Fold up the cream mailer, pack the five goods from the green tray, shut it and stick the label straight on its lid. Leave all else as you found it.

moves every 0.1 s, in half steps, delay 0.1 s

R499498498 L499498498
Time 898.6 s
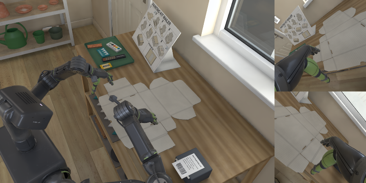C546 R503733424500600500577500564096t515488623i521606624m504606625r487607622l472604602e516714345 L453732485500600500423500436096t515512623i521394624m504394625r487393622l472396602e381731496

B499504497
B496515488
B492530477
B489543467
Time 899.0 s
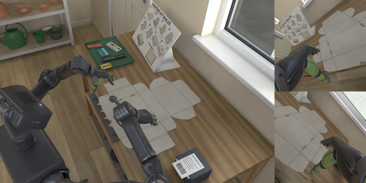C546 R502733423499600500579500562096t515488623i521606624m504606625r487607622l472604602e514714345 L454732485499600500421500438096t515512623i521394624m504394625r487393622l472396602e381731498

B488552461
B487556458
B487555459
B489548463
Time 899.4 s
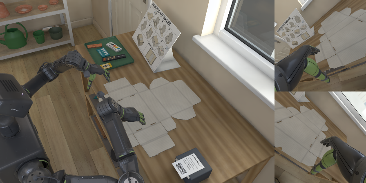C546 R487733426500600500585500552096t515488623i521606624m504606625r487607622l472604602e493714346 L447732493500600500415500448096t515512623i521394624m504394625r487393622l472396602e377731512

B491538471
B494525481
B498511492
hold
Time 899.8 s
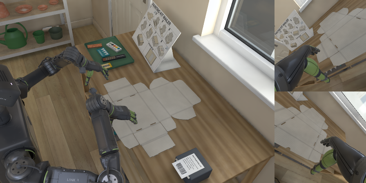C546 R479732428500600500589500545096t515488623i521606624m504606625r487607622l472604602e476714347 L444732499500600500411500455096t515512623i521394624m504394625r487393622l472396602e377731524

hold
hold
hold
hold
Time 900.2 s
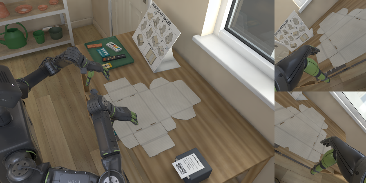C546 R480733427500600500589500545096t515488623i521606624m504606625r487607622l472604602e476714347 L445732498500600500411500455096t515512623i521394624m504394625r487393622l472396602e377731524

hold
hold
hold
R497500499
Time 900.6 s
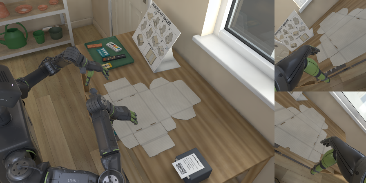C546 R480733427500600500589500545096t515488623i521606624m504606625r487607622l472604602e476714348 L445732498500600500411500455096t515512623i521394624m504394625r487393622l472396602e377731524

R496502499501498504500
R492506501501498508500
R489510504500498513500
R483516506501496516500e502504499
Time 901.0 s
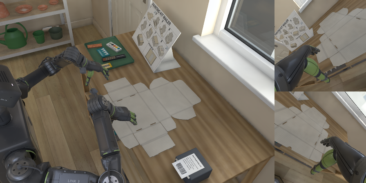C546 R478734428494600500588505546096t515488623i521606624m504606625r487607622l472604602e476715348 L445732498500600500411500455096t515512623i521394624m504394625r487393622l472396602e377731524

R481518506503494520500e501502489
R477518506504494524500e499506492
R471520508506494530500e499514492
R468520511507496534500e499514492
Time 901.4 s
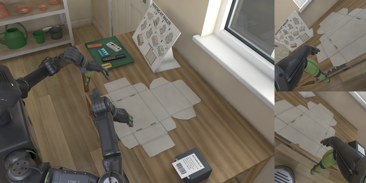C546 R474738429479598501585518550096t515488623i521606624m504606625r487607622l472604602e476716347 L445732498500600500411500455096t515512623i521394624m504394625r487393622l472396602e377731524

R464518512508496537500e499510490
R460516511508496542500e499514490
R458510512512498547500e498514488
R456504515513500551500e497520486
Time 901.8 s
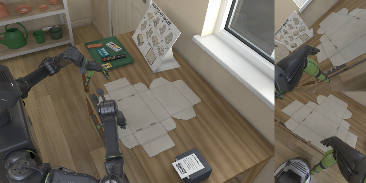C546 R463742433447584507573541555096t515488623i521606624m504606625r487607622l472604602e475719344 L445733498500600500411500455096t515512623i521394624m504394625r487393622l472396602e377732524

R457494517514502554500e497518492
R460484520517504558500e497518491
R467476520518508559500e496522489
R475466521519514563500e496520487
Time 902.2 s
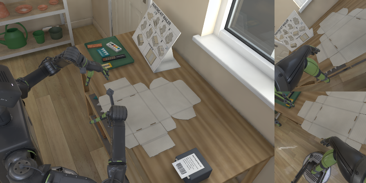C546 R454739437420558516555560558096t515488623i521606624m504606625r487607622l472604602e475722343 L445732498500600500411500455096t515512623i521394624m504394625r487393622l472396602e377731524

R489456523520518567500e494520483
R504448524521520569500e494520483
R522442522522524571500e494518481
R543440521520530573500e493524485
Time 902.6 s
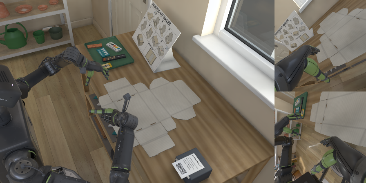C546 R454726444407502535526573563096t515488623i521606624m504606625r487607622l472604602e474727339 L445733498500600500411500455096t515512623i521394624m504394625r487393622l472396602e377731524

R565440518519534576500e492522484
R589444512520538578500e492520482
R609454505518542578500e489524479
R630470497516546579500e490524482
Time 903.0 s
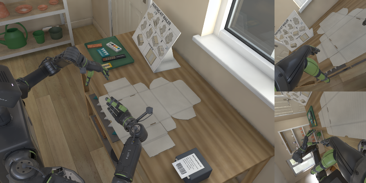C546 R474712448435448555502572570096t515488623i521606624m504606625r487607622l472604602e472732335 L445732498500600500411500455096t515512623i521394624m504394625r487393622l472396602e377731524

R647488484514548580500e489520480
R659510472512548580500e489520480
R667532458510550581500e490518482
R667554444508550582500e487520481
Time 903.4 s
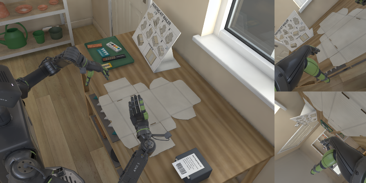C546 R506712444489422562489563577096t515488623i521606624m504606625r487607622l472604602e470735332 L445733498500600500411500455096t515512623i521394624m504394625r487393622l472396602e377731524

R649564452507544584500e492518494
R594548528506526593500
R534524609509506602500
R493512650512496604500
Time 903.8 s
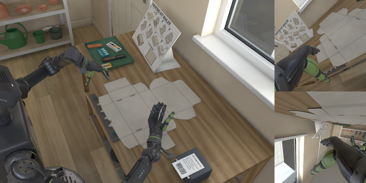C546 R536724447560441554467543584096t515488623i521606624m504606625r488607622l472604602e471738338 L445732498500600500411500455096t515512623i521394624m504394625r487393622l472396602e377731524

R468514650508496601500
R447514642505496597500
R427516634503496596500e504478606
R411516625501500590500e498468602
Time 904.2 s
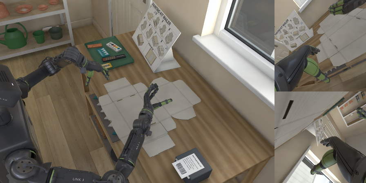C546 R528731478584495554447506584096t515488623i521606624m504606625r488607622l472604602e474735361 L445732498500600500411500455096t515512623i521394624m504394625r487393622l472396602e377731524

R432498586496508577500e498458581
R491462518491522556500e501448542
R535436465491530541500
R541428446491530535500
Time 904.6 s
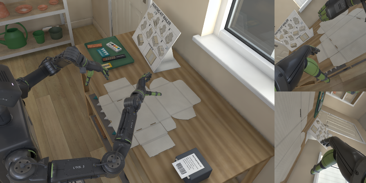C546 R522729487584533543458489590096t515488623i521606624m504606625r488607622l472604602e473728372 L445732498500600500411500455096t515512623i521394624m504394625r487393622l472396602e377731524

R532454445491530543500
R517482450494530553500
R506498454496528556500
R498500456495526554500e499468504 Le500502500
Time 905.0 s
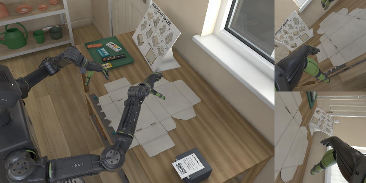C546 R528723473571567520488484598096t515488623i521606624m504606625r488607622l472604602e474716372 L445732498500600500411500455096t515512623i521394624m504394625r487393622l472396602e377731524

R491508461498526556500e498474507
R487528467501528559500e498490507
R482542472501528559500e499498509
R482538477499526553500e498494507
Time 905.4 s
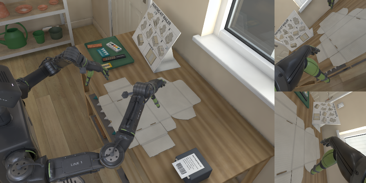C546 R524730466539592508515485598096t515488623i521606624m504606625r488607622l472604602e474712373 L445732498500600500411500455096t515512623i521394624m504394625r487393622l472396602e377731524

R480532479498522545500
R482522483500518538500
R483518487498516532500
R486510490498514526500
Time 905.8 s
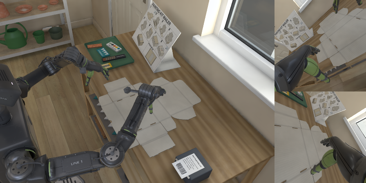C546 R519736462510599503533494594096t515488623i521606624m504606625r488607622l472604602e474713374 L445733498500600500411500455096t515512623i521394624m504394625r487393622l472396602e376731524

R489504493499508517500
R494502494499506511500
R496500495
hold
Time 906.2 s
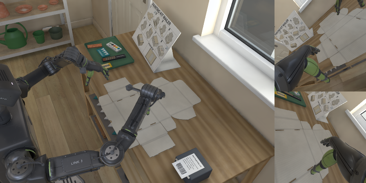C546 R517737461501600502538498593096t515488623i521606624m504606625r488607622l472604602e474713375 L445732498500600500411500455096t515512623i521394624m504394625r487393622l472396602e376731524

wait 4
R497496497
R497494497
hold
hold
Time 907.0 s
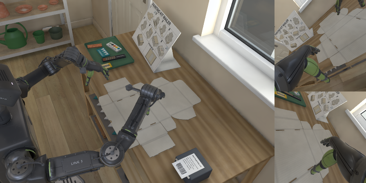C546 R517737461501600502538498593096t515488623i521606624m504606625r488607622l472604602e474713375 L445732498500600500411500455096t515512623i521394624m504394625r487393622l472396602e376731524

hold
R499524498 L516504453507500489500t500492501i500507501m500508500r500508500l500506503e509482501
R499548498 L531512405511498477500t500489501i500512501m500512500r500512500l500509505e528458495
R503554495503500501500 L540516385513498475500t500488501i500514501m500512500r500512500e548452486
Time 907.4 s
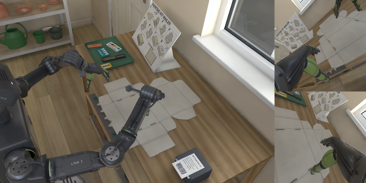C546 R517742461501600502538498593096t515488623i521606624m504606625r488607622l472604602e474716374 L449734489508600504412509454089t515505624i521401626m504400625r488400622l472401605e379727524

R504542494 L540518387513500475500t500488500i500512500m500512500r500512500l501506503e561452475
R501526497 L538524392513500475500t500488500i500511500m500512500r500512500l501508503e575472458
L533532403511498477500t500488500i500510500m500512500r500512500l501510502e578504449
L522550427507498483500t500494500i500502500m500501500r500506500l500509501e555530456
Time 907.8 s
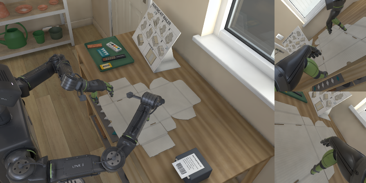C546 R518749461501600503538497593096t515488623i521606624m504606625r488607622l472604602e474719373 L458740466525596514416529455060t515491624i521416626m504415625r488415622l473411609e395721516

L511560450505500490500t501480498i500509499m500504499r500504500l500506500e530538471
L502540476t500495500i500503500m500502500e513522487
L499512492499500498500t501480497i500513499m500509499e503508497
Lt499508500i500498500m500502500
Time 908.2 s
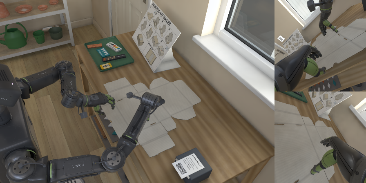C546 R518749461501600503538497593096t515488623i521606624m504606625r488607622l472604602e474719373 L460748460530594516417534456042t516478624i521423625m504420625r488419622l473417609e399726512

hold
L498500501t499513501
hold
R497516499 L499516503
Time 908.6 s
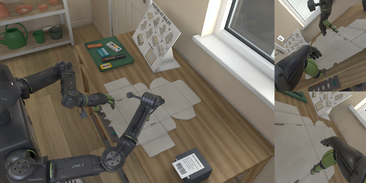C546 R518749461501600503538497593096t515488623i521606624m504606625r488607622l472604602e474719373 L460748460530594516417534455051t515486624i521420625m504420625r488419622l473417609e399726512

R494548500497498499500 L503548508
R496562499 L509562514
R498548501 L516550518502500499500
R499532498 L528528520
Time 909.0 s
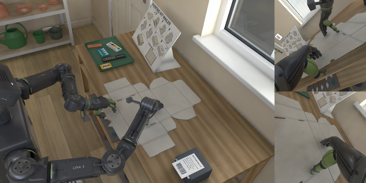C546 R517759461501600503537497593096t515487623i521606624m504606625r488607622l472604602e474725372 L462759463530594516417534456052t515487624i521420625m504420625r488419622l473417609e396732513

R497534497 L541508522e496496506
R497538497 L541488520e501484504
Rt501502501 L525464511498500501500e505478503
R499538496 L522450508497506505500t501492500e504470505
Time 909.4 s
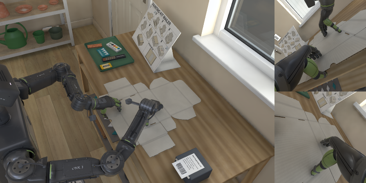C546 R517759461502600503537496593096t513486622i521606624m503607624r488607622l472604602e473725372 L468757466530594516417534456060t514495624i521420625m504420625r488419622l473417609e396730513

Rt503503501 L531450511494516515500t501489501e501464508
Rm502499502 L542454513492522520500t502487501e499462509
Rt504504502 L547460516492526520500t502485501
L550470517492528520500t502484500
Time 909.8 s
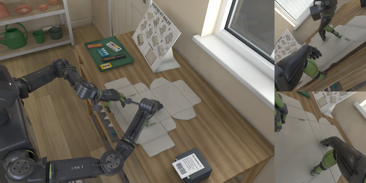C546 R517759461503600503537496593096t513486622i521606624m503607625r488607622l472604602e473725372 L475748468519598508407521468057t514492624i521420625m504420625r488419622l473417609e396722515

L547484516494530519500t502485500
Rt504504502m502498502 L547494516496530518500t501487499
Rt504505502 L549500515498530518500
Rt505505502 L551508513497530516500
